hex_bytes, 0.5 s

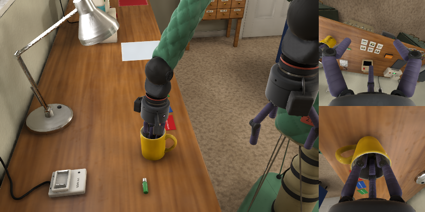R -27 642 684, -10 99 -5, -78 -11 -61, 23. L 232 398 435, 0 100 0, 79 0 -61, 102. Camera 704, 0 60 80, 100 1 0

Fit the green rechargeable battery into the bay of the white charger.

7FF819732800800800C62800800800800800800000
